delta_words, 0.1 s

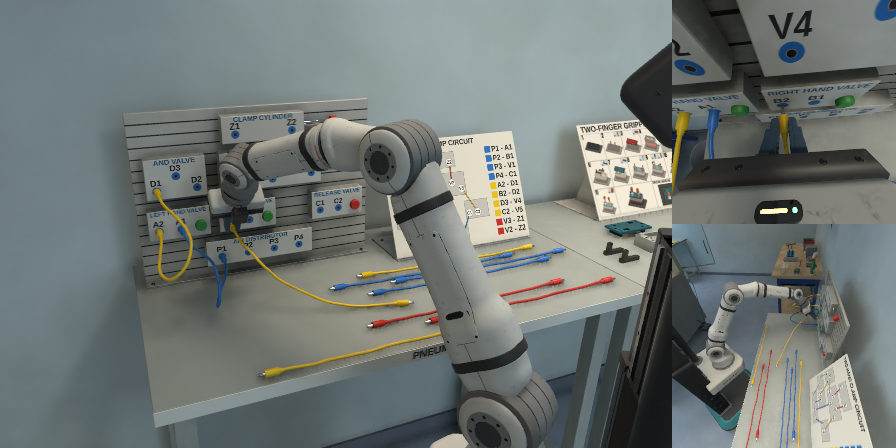R -233 455 1149, -24 77 60, 93 0 38, 12. Base. Camera 606, 0 37 93, 100 0 0

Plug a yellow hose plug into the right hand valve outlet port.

R left 2 up 1 away 6 close 12
